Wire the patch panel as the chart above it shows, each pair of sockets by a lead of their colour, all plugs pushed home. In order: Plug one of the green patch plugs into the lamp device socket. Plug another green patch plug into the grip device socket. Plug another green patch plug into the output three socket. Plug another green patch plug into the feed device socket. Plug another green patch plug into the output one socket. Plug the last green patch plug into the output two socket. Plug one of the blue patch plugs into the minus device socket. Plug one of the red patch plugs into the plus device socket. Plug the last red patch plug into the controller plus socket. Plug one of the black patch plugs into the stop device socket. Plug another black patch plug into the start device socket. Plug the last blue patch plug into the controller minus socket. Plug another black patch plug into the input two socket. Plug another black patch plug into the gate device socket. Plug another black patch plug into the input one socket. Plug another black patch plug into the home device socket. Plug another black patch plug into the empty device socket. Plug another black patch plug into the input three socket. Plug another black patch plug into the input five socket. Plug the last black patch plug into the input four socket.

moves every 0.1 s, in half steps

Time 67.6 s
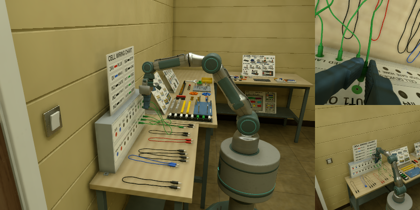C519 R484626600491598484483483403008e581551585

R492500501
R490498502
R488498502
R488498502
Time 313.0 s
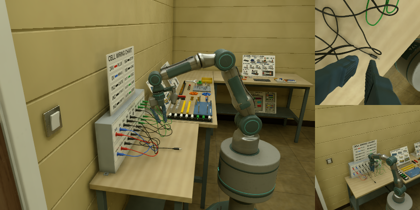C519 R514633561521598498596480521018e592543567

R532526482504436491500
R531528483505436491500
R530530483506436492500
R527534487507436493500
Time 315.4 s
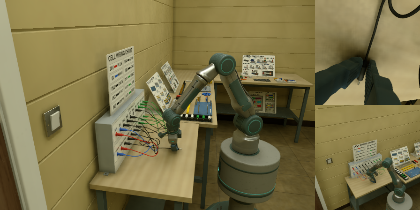C519 R530673558511592537509462592010e587547554

R502508502
R502508502
R502510502498500498497
hold
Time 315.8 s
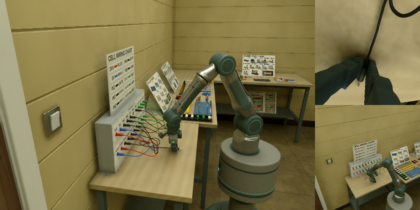C519 R530673558510592537509462592009e587547554

R502512502500500500495
hold
R502510502
hold
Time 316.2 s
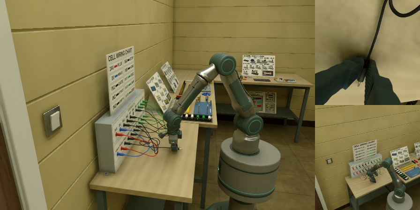C519 R530673558510592538509461592009e587547553

R502506502
R502494500
R502480498
R501462496
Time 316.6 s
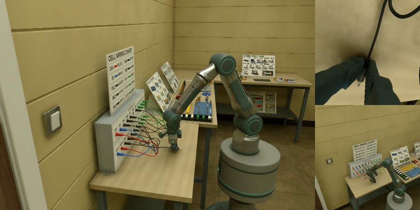C519 R529672557510592537509462592009e588546554

R505452493
R505466493
hold
hold
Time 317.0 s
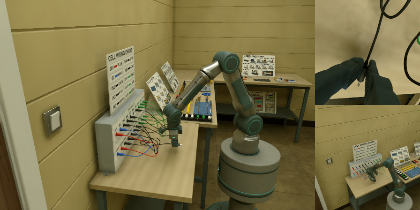C519 R530666556510592537509462592009e592544554

R500498502
hold
hold
R495468507498510500500
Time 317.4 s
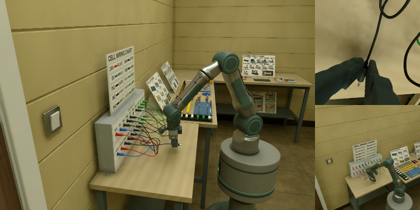C519 R530665556511592537509462592009e592544554

R488440514496526500500
R496424515492544501500
R509424512492558502500
R517428507492566502500
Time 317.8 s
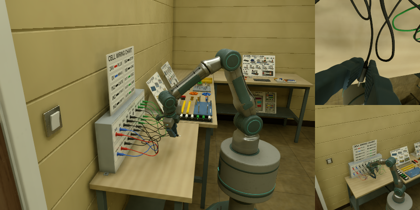C519 R529650559520594526542467585009e596542559

R518434505493568503500
R513440506491566505500
R509442508492566506500
R509444508494566506500
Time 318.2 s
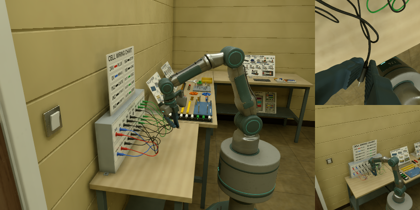C519 R531637560525596509579474555009e601539564

R507446508497566508500
R500446507497566510500
R494448508496566509500
R485454510498564508500
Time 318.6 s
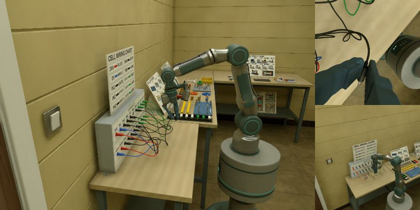C519 R530626561520598495598481511009e608537567

R476460512498564510500
R467470513502566510500
R459476511503566510500
R453486510504566509500
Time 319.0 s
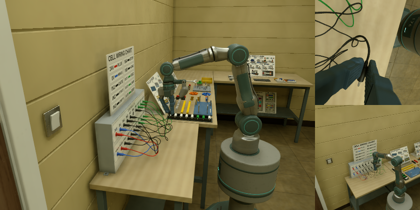C519 R521620564509599490592488463009e609537569

R449492511503566509500
R448498512504566509500
R448500512507566507500
R448504512508566506500
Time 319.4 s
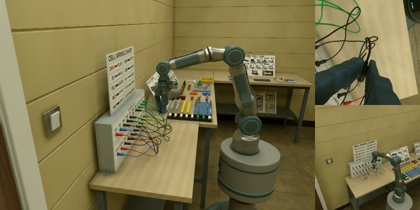C519 R510621567499600492564494423009e605538570

R445506509509566508500
R443508511510564507500
R441510511509564505500
R435514512509566504500
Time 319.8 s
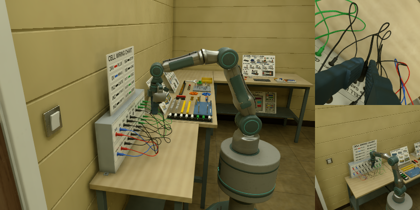C519 R497623569494600501520502402008e596541569

R430516514510564503500
R433514515508554501500
R440512517506542502500
R453506511504522502500
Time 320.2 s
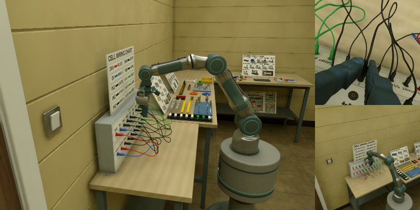C519 R482626572496600508484507402008e582549568

R467502507
R485500505500500502500
hold
hold
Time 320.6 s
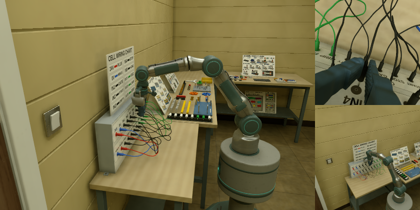C519 R479627573495600509483508402008e577552568

hold
R498498502
R495498505
R493498505500498500500
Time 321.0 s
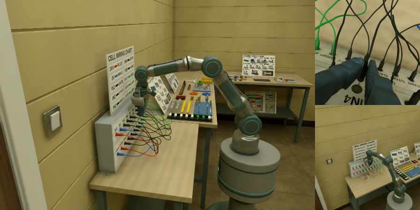C519 R478627574495600509483508402008e576552568

R492496503
R490496504
R488498504
R492498503
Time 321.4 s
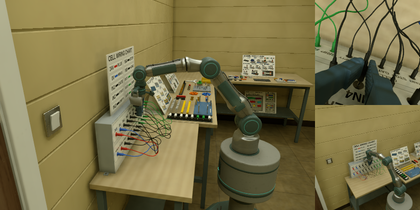C519 R475627574495600509484508402008e574554569

hold
hold
R492498503
R483498505
R481500505
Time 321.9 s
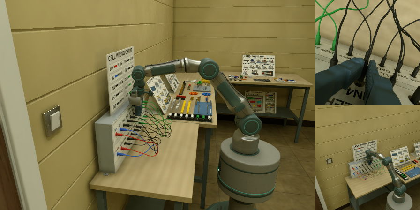C519 R474627574495600508484508402008e572556569

R485500505
hold
hold
R498500500
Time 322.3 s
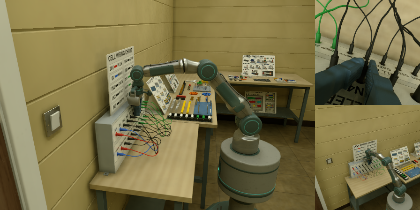C519 R472627575495600508484508402008e570557569

R502500502
R504500501
hold
hold
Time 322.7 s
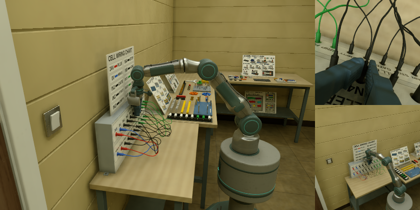C519 R472627575495599509484508402008e571556569

R504500501500500498514
R504500501500500498509
hold
hold
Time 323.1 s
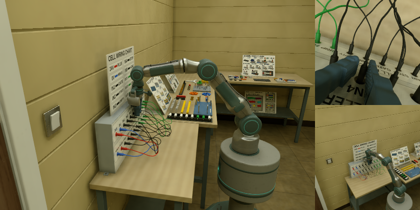C519 R473627575495600508484508402017e571557569

R502498502
R502496502
R510484498
R523464494
R548448507500500502540
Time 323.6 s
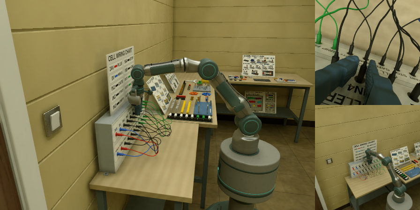C519 R474624574496600508484508402017e573555569

R574448531500500500540
R592456556498500500540
R598472571498500500533
R600482579
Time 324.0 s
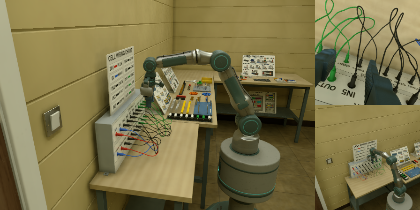C519 R492616584494600508484507401057e591544572

R596486580
R591484575
R584480568
R574476555
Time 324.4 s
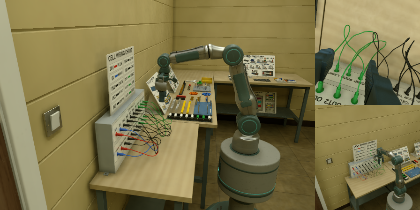C519 R511613600494600507484506401060e608537575

R561474543
R543478528
R520486513
R505496503
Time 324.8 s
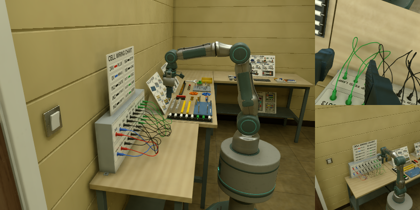C519 R520609607494600507484506401060e615535575

hold
hold
hold
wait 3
R504496497
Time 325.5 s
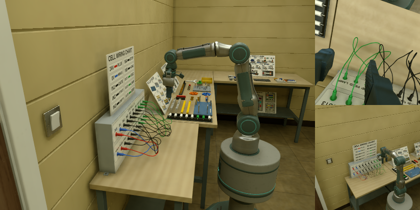C519 R520609607495600508484507402060e614535575

hold
R502498500
hold
R502498500
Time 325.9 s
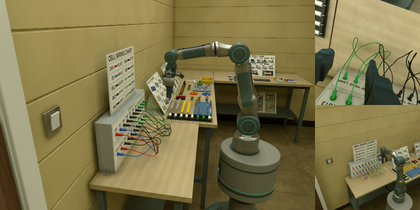C519 R520609606495600508484507402060e615535575

hold
hold
hold
hold
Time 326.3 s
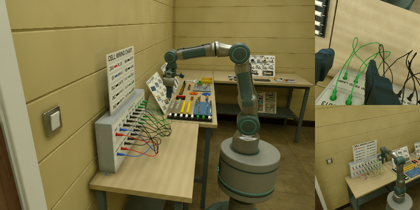C519 R520609606495600508484507402060e615535575

hold
hold
hold
hold
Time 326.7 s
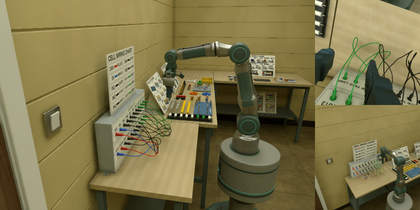C519 R520609606495600508484507402060e615535575

done
